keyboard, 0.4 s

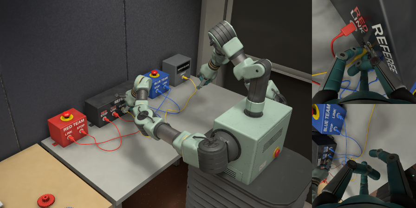R 237 857 1592, -36 87 34, 63 50 -59, 33, tips 0 28 102, 20 11 146, -19 12 147. L -159 971 1520, -42 83 37, -62 -56 55, 20, tips 0 -29 102, 11 -6 147, -12 -6 148. Base. Camera 1027, 0 53 85, 100 -1 0

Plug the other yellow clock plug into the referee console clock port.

R> x1 L> z12 thumb 0 0 1 index 20 -8 5 middle -21 -10 5
